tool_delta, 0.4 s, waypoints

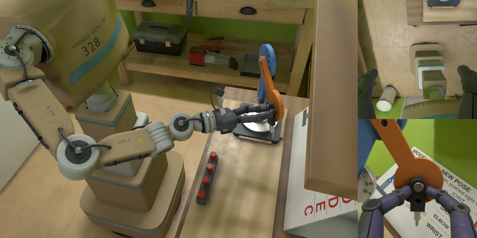R 185 579 540, 99 0 17, 14 -52 -84, 19, tips 0 -17 145, 0 19 146. L 14 424 862, 0 100 0, -30 0 -96, 126, tips 0 75 146, 0 -74 147. Base. Camera 788, -7 74 67, 100 9 0

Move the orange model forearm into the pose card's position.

R502495501502501501485t500522489i500464481 L500500500500500500500 B500500500
